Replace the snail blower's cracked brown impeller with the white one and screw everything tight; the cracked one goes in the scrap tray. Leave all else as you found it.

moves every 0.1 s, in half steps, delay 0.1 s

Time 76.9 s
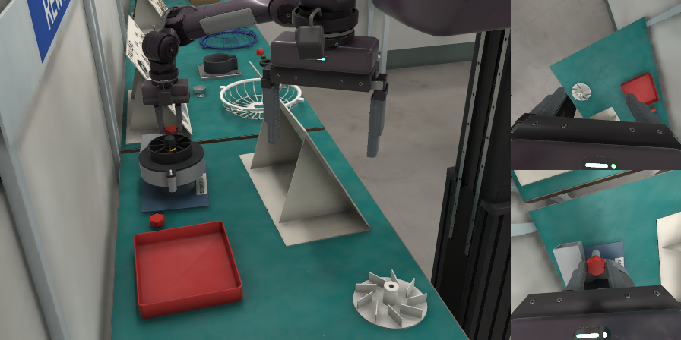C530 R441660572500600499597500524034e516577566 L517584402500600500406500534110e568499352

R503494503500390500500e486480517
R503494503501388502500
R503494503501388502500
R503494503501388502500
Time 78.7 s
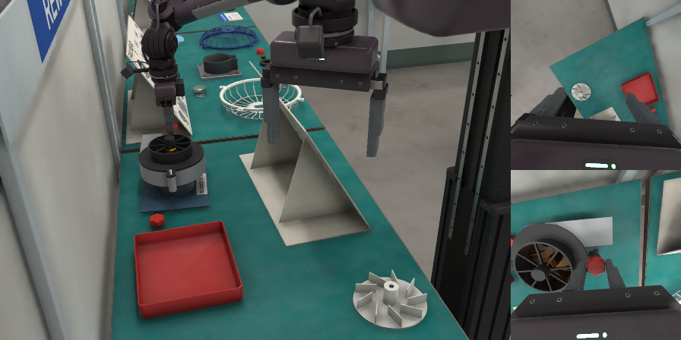C530 R441658572500600500489500599034e513569573 L517584402500600500406500534110e569499352

R507476504500530500500
R516458510502560499500e514508504
R532464522502570499500e528512508
R547482532500570500500
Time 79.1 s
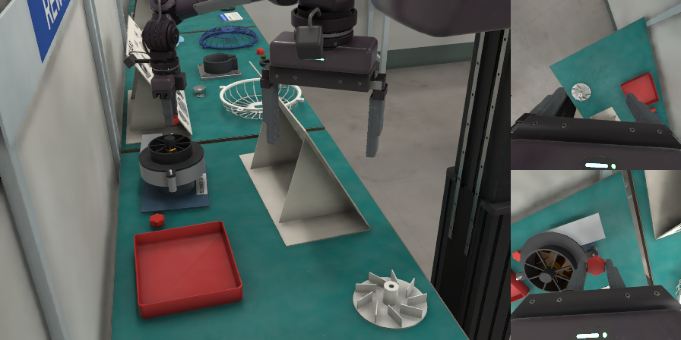C530 R444652574500600500524500597034e517571575 L517584402500600500406500534110e569499352

R557508543500570500500
R561534549500570500500
R554560540500570500500
R542576527500570500500
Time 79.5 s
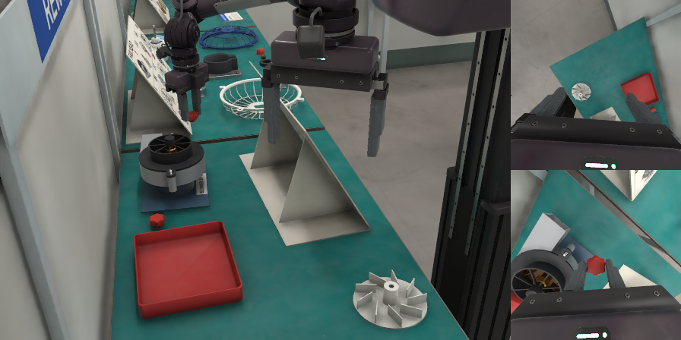C530 R456659584500600500570500571034e528574579 L517584402500600500406500534110e568499352

R529586519500570500500
R517586514502570501500e502530466
R511580507502570501500
R505568503502564501500
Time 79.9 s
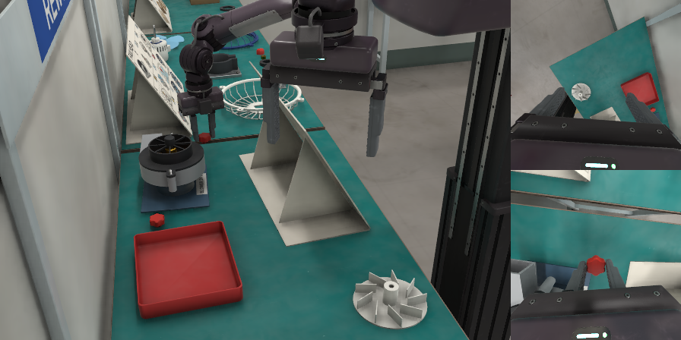C530 R460678587501600500597499524034e530580573 L517584402500600500406500534110e568499352

R501550502501538502500
R498532501501512502500
R499516498
hold
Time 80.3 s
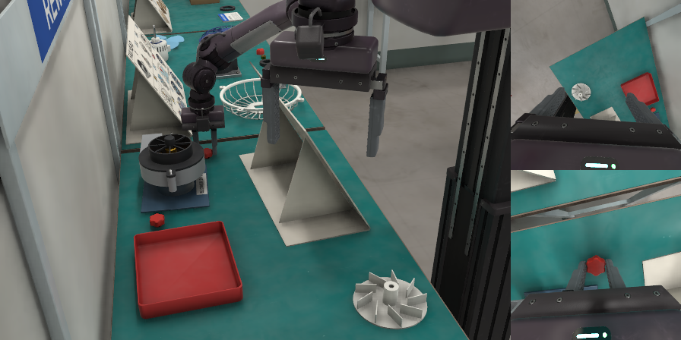C530 R459686588500600500600500507034e526581569 L517584402500600500406500534110e568499352

R501502498500500500500
hold
hold
R501502498500500500515
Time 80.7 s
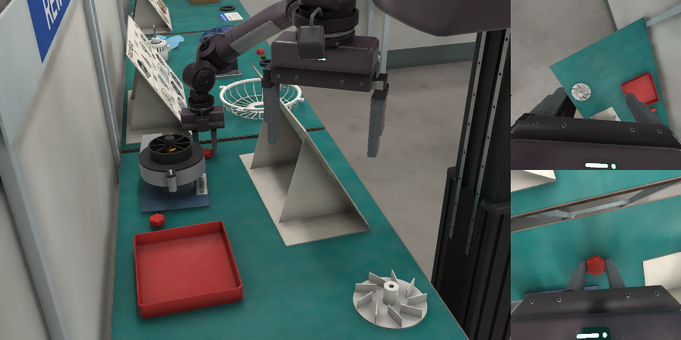C530 R459686588501600500600499507034e526580569 L517584402500600500406500534110e568499352

R501502498500500500512
hold
hold
hold
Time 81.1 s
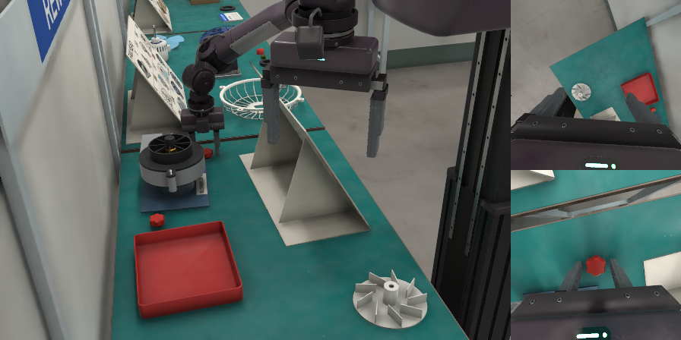C530 R459686587501600500600499507049e526581569 L517584402500600500406500534110e568499352

hold
hold
hold
R502494499500506500494
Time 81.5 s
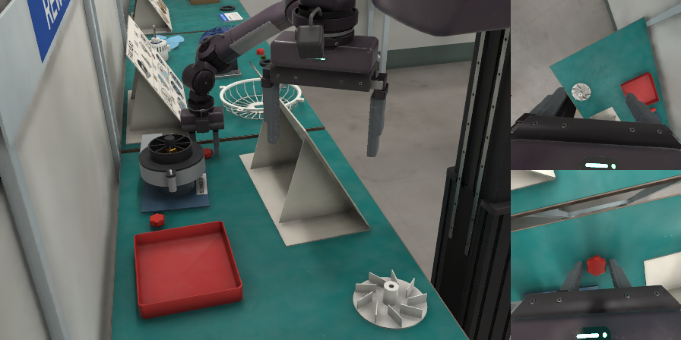C530 R459686587501600500600499507046e526581569 L517584402500600500406500534110e568499352

R501478498500538500500
R503460497500576500500
R503450497501596502500e535528477
R503448495500602500500
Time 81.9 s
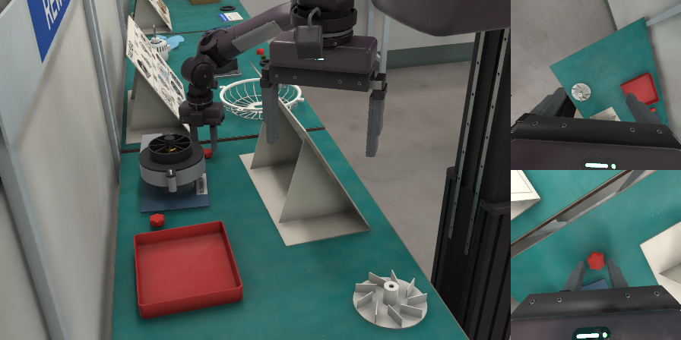C530 R459679587500600500592500460040e532584567 L517584402500600500406500534110e568499352

R502442491500604500500
R496438487500602500500
R494438479500602500500
R489438472500604500500
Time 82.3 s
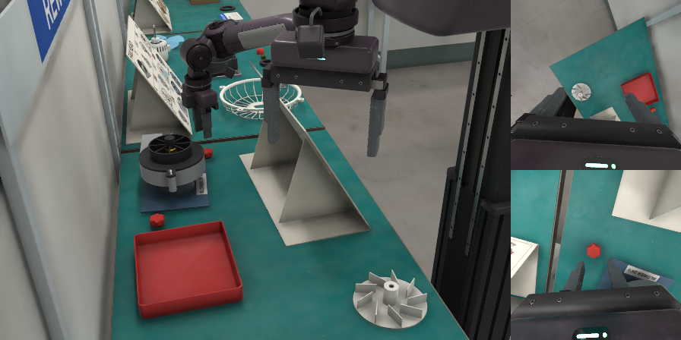C530 R458666585500600500537500407040e536591555 L517584402500600500406500534110e568499352

R487442462499604498500
R484448455499602498500
R482454447500602500500
R481460443500604500500
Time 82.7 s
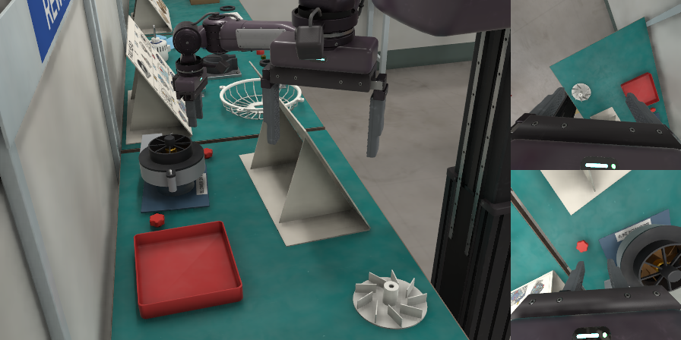C530 R455656577500600500469500405040e535594544 L517584402500600500406500534110e568499352

R482468439500604500500
R479476437500602500500
R476482440500602500500
R474486441500602500500
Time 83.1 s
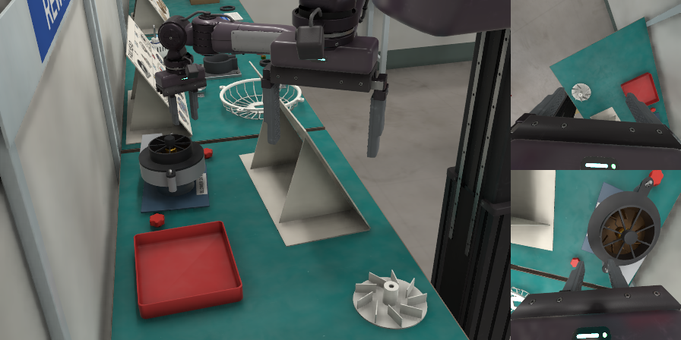C530 R449649562500600500407500464040e536595536 L517584402500600500406500534110e568499352

R476490442500602500500
R479492446500602500500
R482494455500602500500
R485496465500596500500
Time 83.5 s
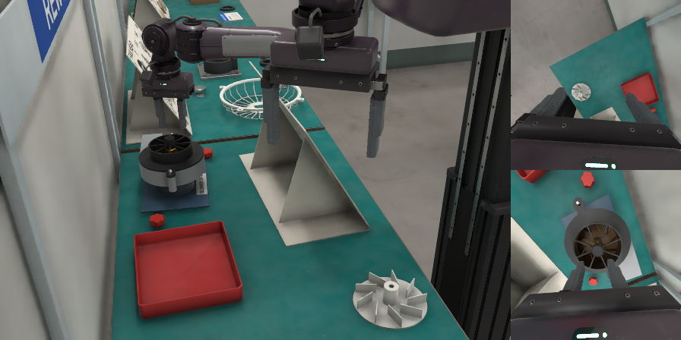C530 R444648551500600500409500541040e533594535 L517584402500600500406500534110e568499352

R492498481500560500500
hold
R502498501500502500500
R502498501
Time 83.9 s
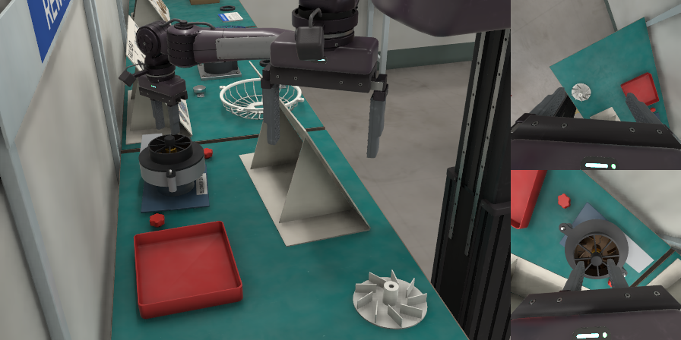C530 R443648548500600500423500563040e532594535 L517584402500600500406500534110e568499352

R502500501
R501512502
R501524502
R502534499
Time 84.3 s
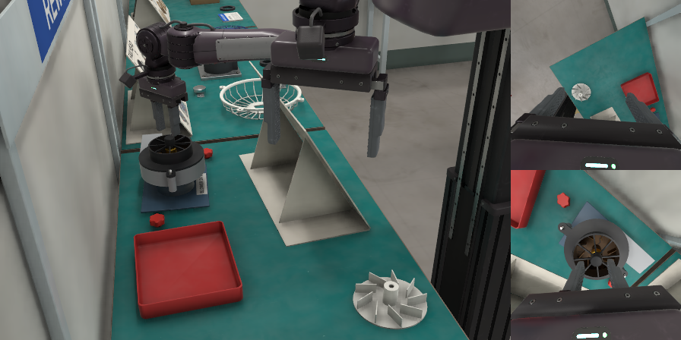C530 R443650548500600500423500563040e531593534 L517584402500600500406500534110e568499352

R502538499
R502524499
R502506501
hold
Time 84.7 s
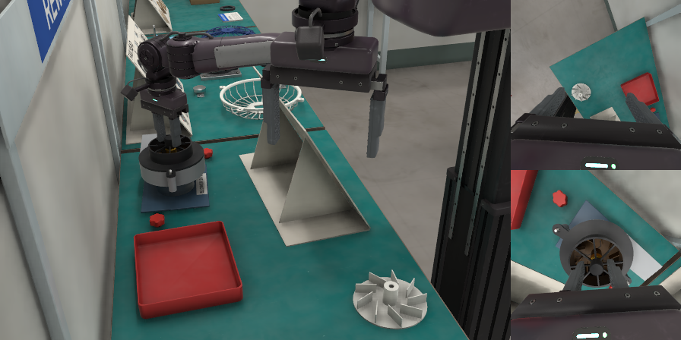C530 R443656548500600500423500563040e531593532 L517584402500600500406500534110e568499352

R502500501500500500460
hold
hold
hold
hold
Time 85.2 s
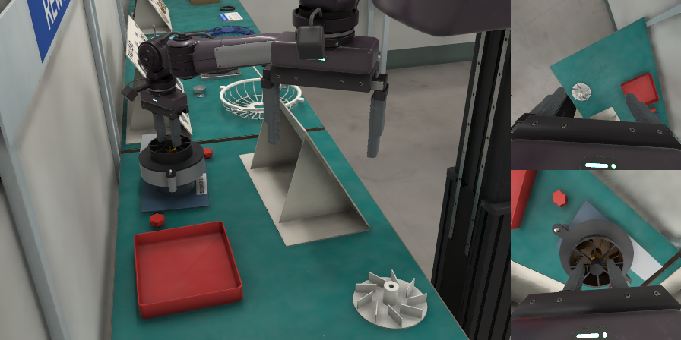C530 R443656548501600500423501563026e531593532 L517584402500600500406500534110e568499352

hold
R502498501
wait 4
R501498504
hold
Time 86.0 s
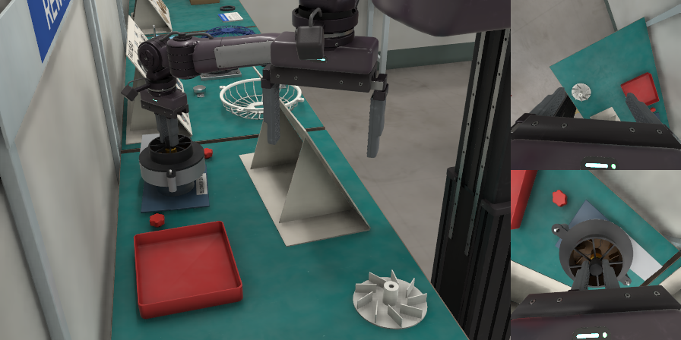C530 R443656548501600500423501563022e531593532 L517584402500600500406500534110e568499352

hold
hold
R502472501
R504448499
R512454484500498500500
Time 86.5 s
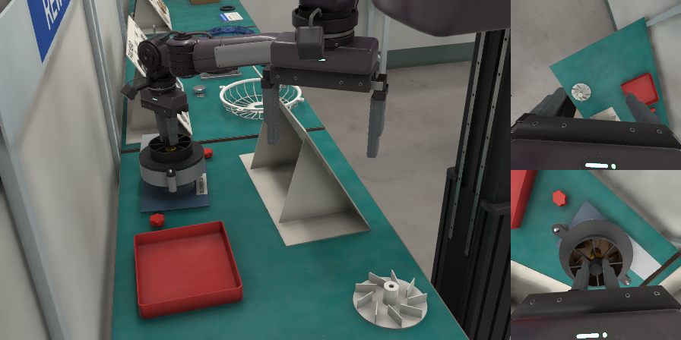C530 R443652548500600500423500563022e531594534 L517584402500600500406500534110e568499352

R520472463500494500500
R527484438500494500500
R536492418500494500500
R541498408500494500500
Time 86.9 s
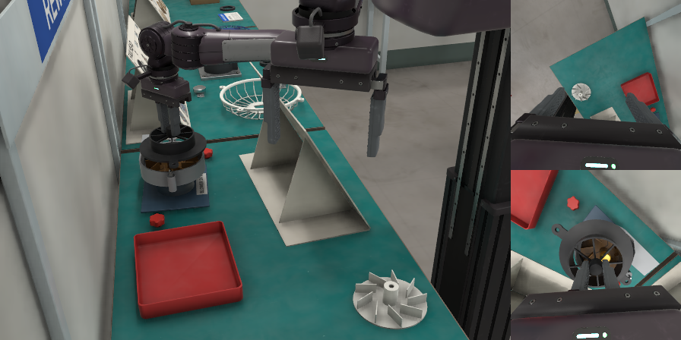C530 R447646538500600500420500561022e538595534 L517584402500600500406500534110e568499352

R543502408500494500500
R545502405
R543500401498496501500
R541500402498494499500
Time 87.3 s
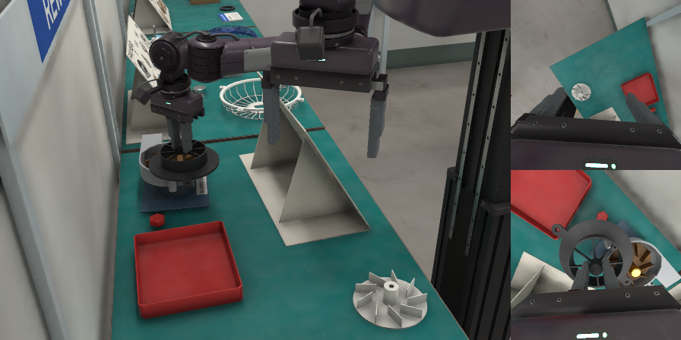C530 R457647517500600501418500557022e544596534 L517584402500600500406500534110e568499352

R541502402499494498500
R548500404500494500500
R556494410498494501500e516502497
R566492415498494501500e517502501
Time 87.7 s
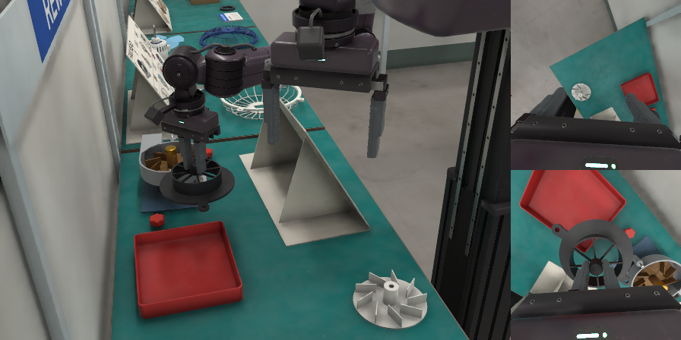C530 R467647495500600501416500554022e547597533 L517584402500600500406500534110e568499352

R573492422500494500500e512500505
R577496429500494500500e509500508
R582498432498494499500
R584500431498494499500
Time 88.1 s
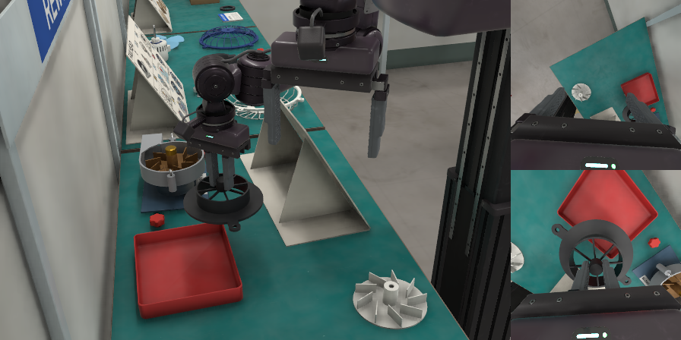C530 R483646478500600500413500550022e549597536 L517584402500600500406500534110e568499352

R583502427500494500500
R579512430500494500500
R573524436499494498500
R568544442498494499500
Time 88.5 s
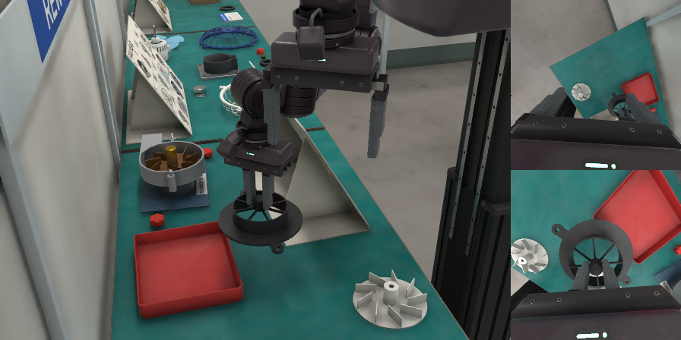C530 R500648462500600500411500546022e549597534 L517584402500600500406500534110e568499352

R558564451498496501500
R544582466500496500500
R527588479500494500500
R516584489498494501500
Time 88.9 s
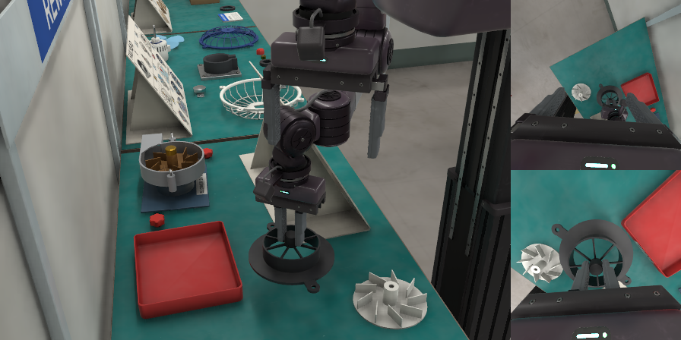C530 R511664452501600501409500542022e557597525 L517584401500600500406500534110e568499352

R508574498498494501500
R503556503
R500536506
R499518504
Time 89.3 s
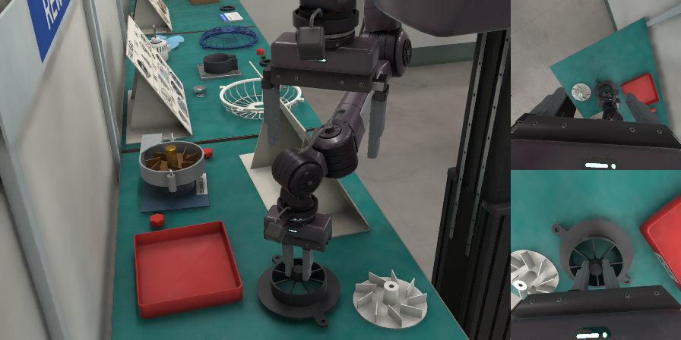C530 R513678451500600500408500539022e561596520 L517584402500600500406500534110e568499352

hold
hold
hold
R501504504500500500518
hold
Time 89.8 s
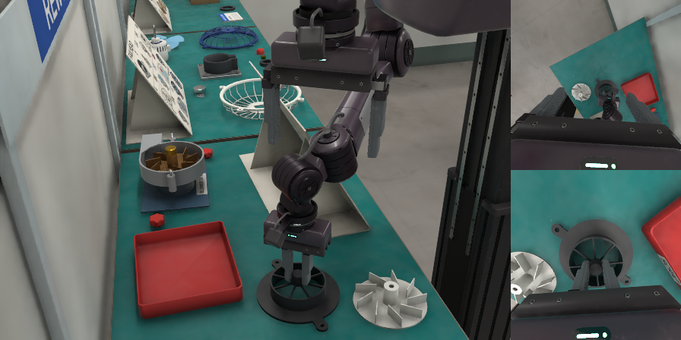C530 R513679451500600500408500539022e560596519 L517584402500600500406500534110e568499352

hold
hold
hold
hold
hold
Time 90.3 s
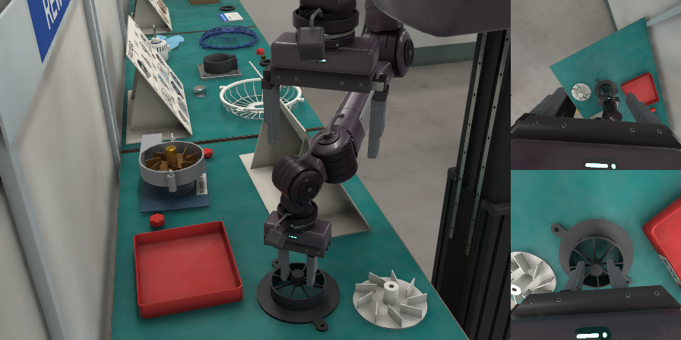C530 R513680451500600500408500539040e561596519 L517584402500600500406500534110e568499352

hold
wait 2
R501496502500506500503e497502503
R499478502500540500503
R497458505500572500503e505498496
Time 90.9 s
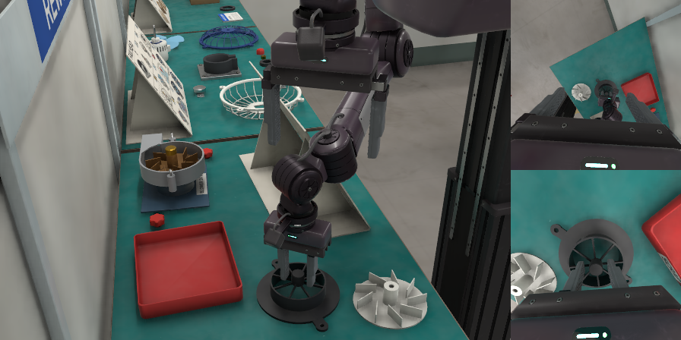C530 R512678452500600500414500551040e561596520 L517584402500600500406500534110e568499352

R493442517500564500503e501498504
R481436533500542500503e491502513
R467442552500532500495
R457452571500530500500
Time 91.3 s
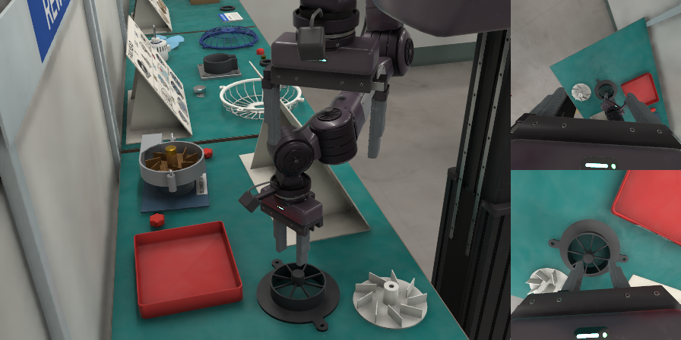C530 R508665458500600499439501579043e560596523 L517584401500600500406500534110e568499352

R444464586502530499500
R437474590502530499505
R437478588500530500500
R440478587500530500500
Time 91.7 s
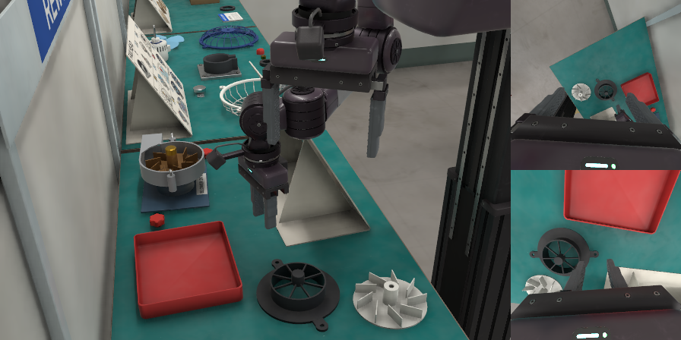C530 R495659476500600499459501591038e557597531 L517584402500600500406500534110e568499352

R440482585502530499500
R437488584502530501500
R440492585501530502500
R443494588500530500500
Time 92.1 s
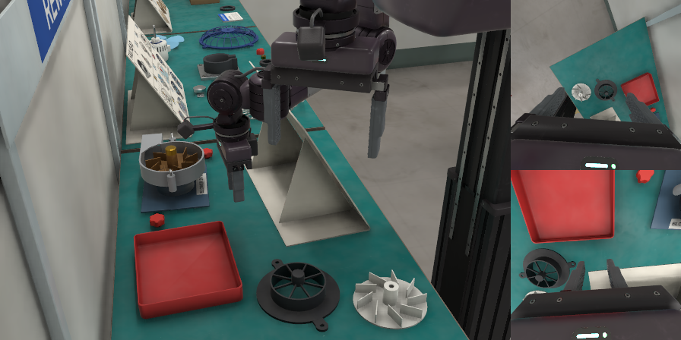C530 R481656495500600500481500598038e554597533 L517584402500600500406500534110e568499352

R441492589500530500500
R437488588500530500500
R437492590502530499500
R437496590502530501500
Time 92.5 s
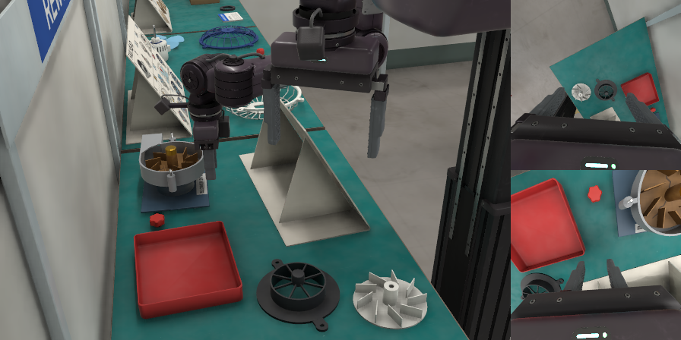C530 R467654514501600500505500600038e548597532 L517584402500600500406500534110e568499352

R439494587501530502500
R440492585500530500500
R442494586500530500500
R445494588501530502500e443486498
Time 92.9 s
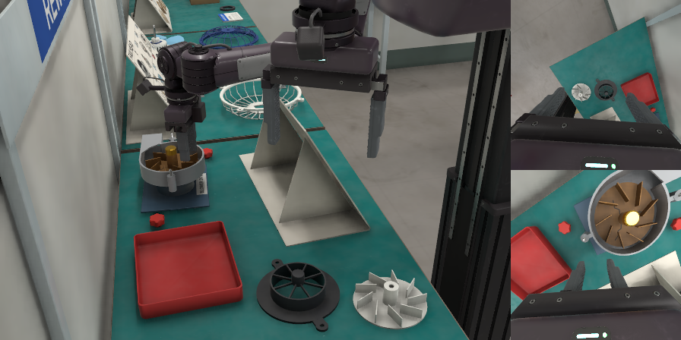C530 R454653533501600499528500596038e536595530 L517584402500600500406500534110e568499352

R442496586502530501500e439482499
R445500581502528501500
R467500550500518500500
hold
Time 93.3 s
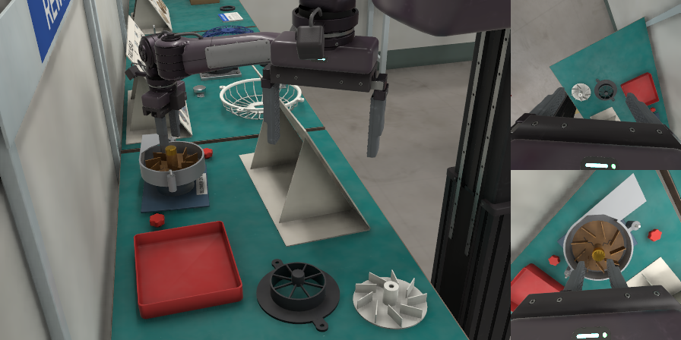C530 R443653548501600499545500589038e524591530 L517584402500600500406500534110e568499352

hold
hold
hold
R502506501
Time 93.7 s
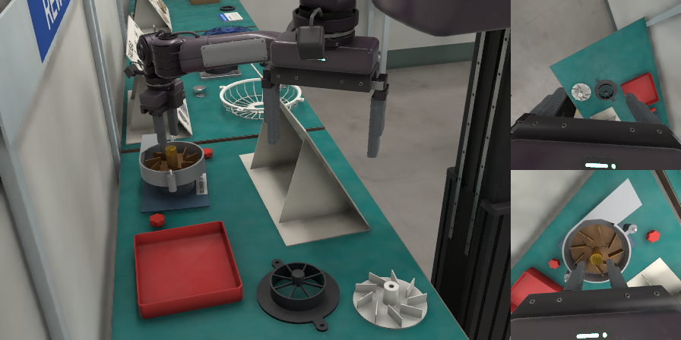C530 R443653548501600500546500589038e524591530 L517584402500600500406500534110e569499352

R505516503
R504520501
R506520500
R504524501
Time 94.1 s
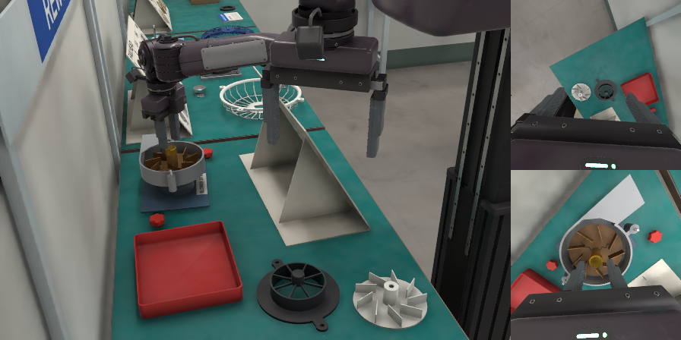C530 R443657548501600500546500589038e524591529 L517584402500600500406500534110e568499352

R502530501
R502520499
hold
hold
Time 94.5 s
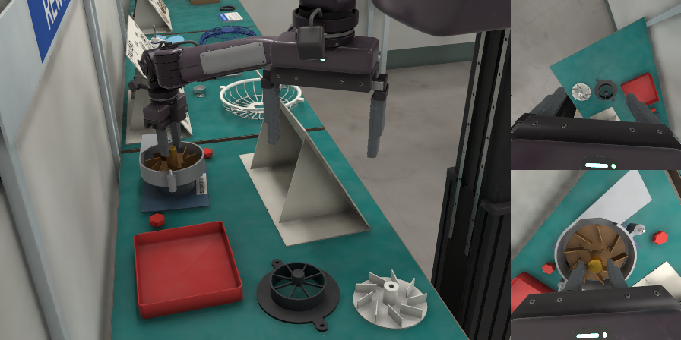C530 R443662548501600500546500589038e524590526 L517584402500600500406500534110e568499352

R502498501501500502462
hold
R502500499
R502500499
hold
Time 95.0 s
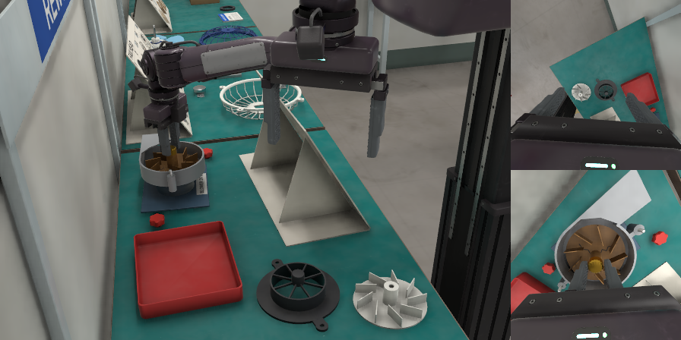C530 R443662548500600500546500589026e524591525 L517584402500600500406500534110e568499352

hold
R502500501500492500500
R502500501500456500500
R502498501500414500500
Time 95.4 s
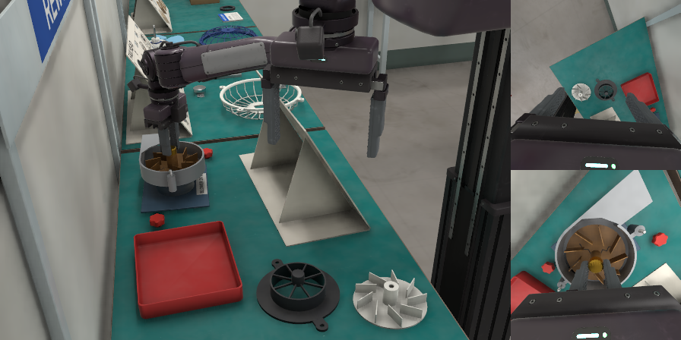C530 R443662548500600500540500592026e524591525 L517584402500600500406500534110e568499352

R502498501500396500500
R502498499500392500500
R502500499500394500500
R502500499500394500500
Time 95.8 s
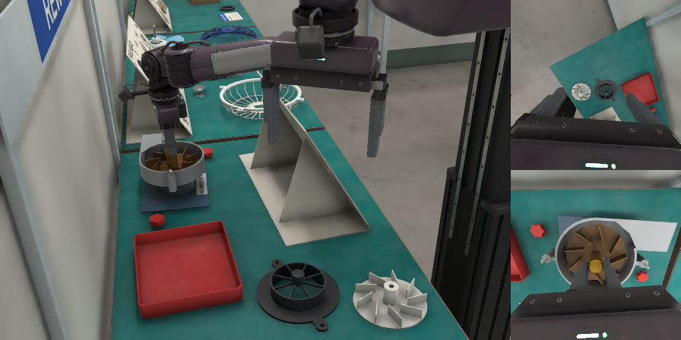C530 R443662549500600500465500594026e529593529 L517584402500600500406500534110e568499352

R502500499500394500500
R502498499500392500500
R504500499500394500500
R504500499500394500500
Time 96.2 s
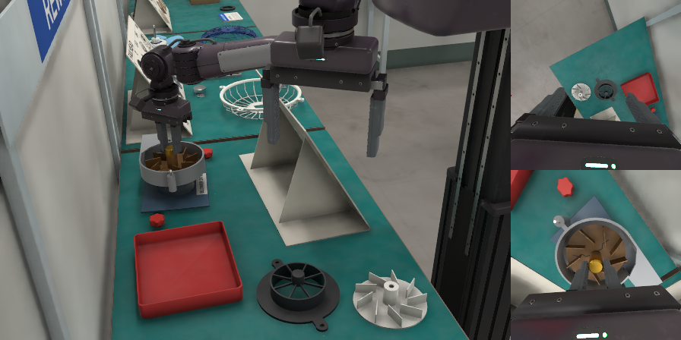C530 R443662549500600500404500529026e532594533 L517584402500600500406500534110e568499352

R504500499500394500500
R504500499500396500500
R504500499500396500500e491496526
R504500499500394500500
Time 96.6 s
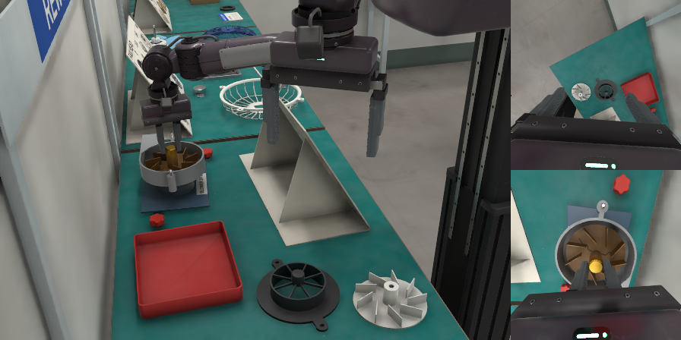C530 R443661549500600500413500451026e532593537 L517584402500600500406500534110e568499352

R504498499500394500500
R504498499500394500500
R504498499500396500500
R504498501500396500500
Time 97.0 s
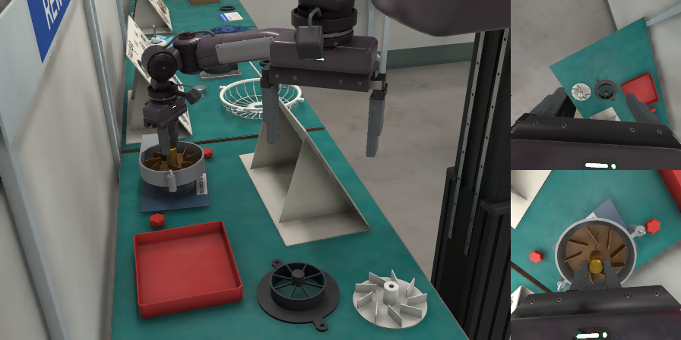C530 R443661548500600500475500403026e529592542 L517584402500600500406500534110e569499352

R506498500500394500500
R506500500500394500500
R506500500500394500500
R506500500500394500500
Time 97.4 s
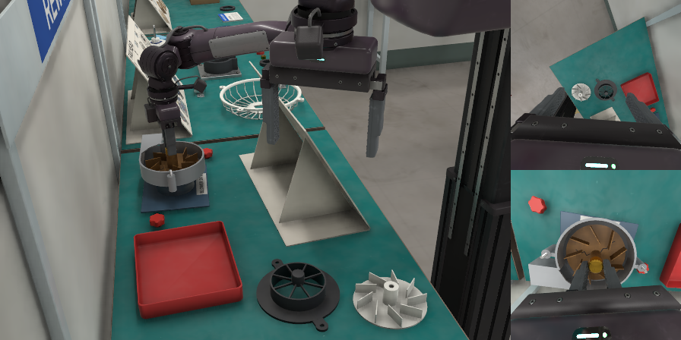C530 R443661548500600500553500415026e525589549 L517584402500600500406500534110e569499352

R507500502500394500500
R507500502502394499500
R507500502502394499500
R507500502500396500500
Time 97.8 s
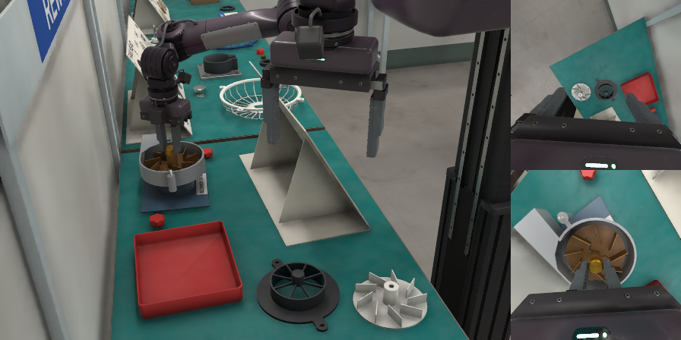C530 R443661548500600500598500481026e520584558 L517584402500600500406500534110e569499352

R505500503500396500500
R505500503502394499500
R505500503500394500500
R503500503500394500500
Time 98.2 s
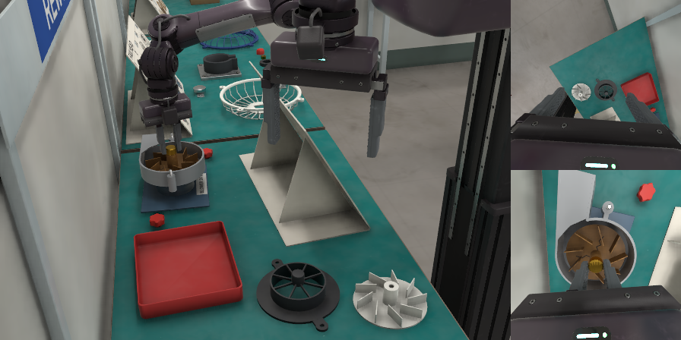C530 R443661548500600500582500557026e516578564 L517584402500600500406500534110e569499352

R503500503500394500500
R503500503501402502514e487482512
R501500504501440502512
R501500504500480500500
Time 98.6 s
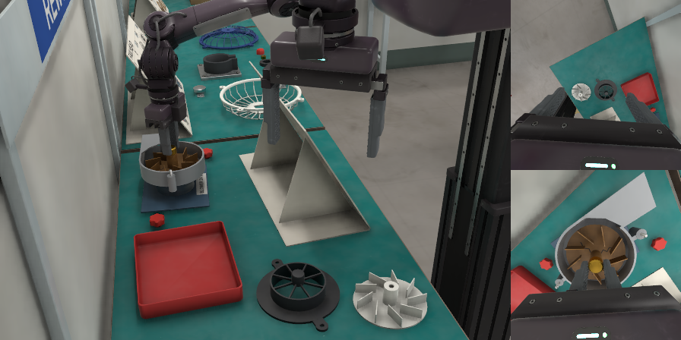C530 R444661549500600500529500596031e514574568 L517584402500600500406500534110e568499352

hold
R500496500501508502500
R501496498501544502500
R501498498500584500500
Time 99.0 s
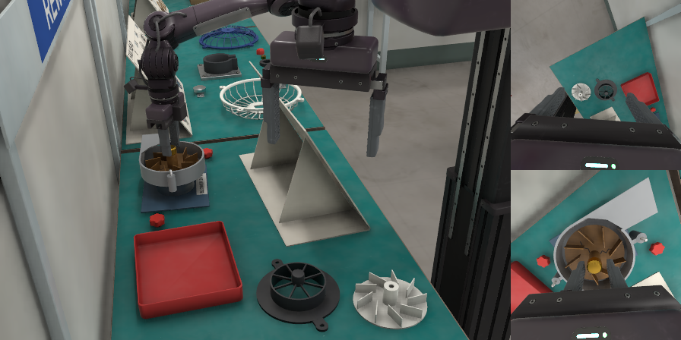C530 R443661549500600500541500591038e515575568 L517584402500600500406500534110e568499352

R502498499500602500500
R502498499500604500500e511524474
R504498499500604500500
R506498498500604500500
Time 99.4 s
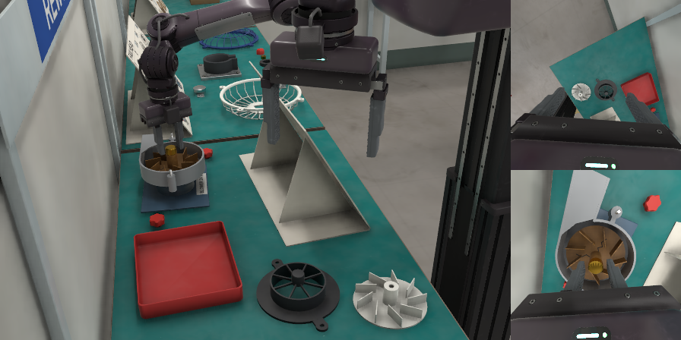C530 R444661549501600500593500535038e517580563 L517584402500600500406500534110e568499352

R502496499502604499500
R502498499502602499500
R500498500501602502500e514524464
R500498500501604502500
